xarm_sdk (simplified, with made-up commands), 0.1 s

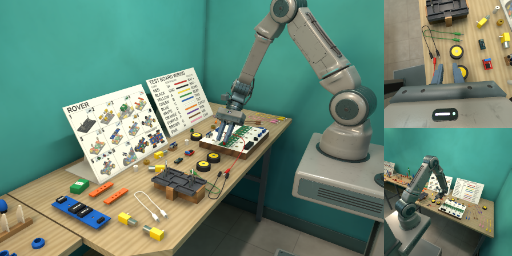R 487 9 115, 7 58 -81, 99 -14 -2, 22. Base. Camera 75 1042 609, 44 -82 -38, -88 -48 2
arm.set_servo_cartesian([487.0, 8.9, 114.5, -178.9, -35.9, 81.2])
arm.set_gripper_position(172)
base.move(0.0, 0.0, 0.0)

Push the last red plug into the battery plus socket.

arm.set_servo_cartesian([455.6, 35.7, 85.4, -179.1, -36.5, 80.7])
